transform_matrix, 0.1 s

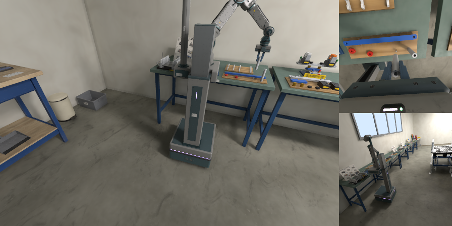R 246 -451 196, 0 0 -100, -9 -100 0, 19. Base. Camera -1295 -133 569, 78 26 -57, 31 -95 0
matrix: 0.996 -0.086 0.004 0.246 -0.086 -0.996 0.001 -0.451 0.004 -0.001 -1.000 0.196; gripper: 0.019
base: 0.000 0.000 0.000

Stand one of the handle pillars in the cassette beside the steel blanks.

matrix: 0.998 -0.060 0.004 0.251 -0.060 -0.998 0.001 -0.428 0.004 -0.001 -1.000 0.244; gripper: 0.000
